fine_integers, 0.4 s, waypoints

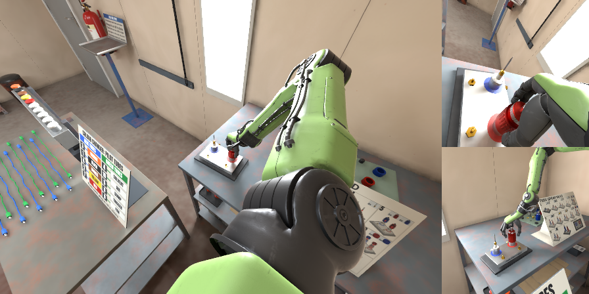R 373 -508 939, 0 1 -100, 85 -53 0, 55, tips 15 12 124, 24 81 125, 7 82 126, -10 41 62. Base. Head -52 50. Camera 97 -61 1586, 39 -51 -77, -79 -61 0
37258,-50836,93862,-27422,-15225,-38,5466,1457,1182,12443,2431,8106,12548,671,8190,12575,-978,4142,6164,0,0,0,-9089,8729

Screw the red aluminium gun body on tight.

37253,-50877,93932,-26082,-17400,-10,5536,1474,1124,12442,2331,8192,12549,666,8249,12571,-977,4051,6503,-8,3,2,-9086,8731
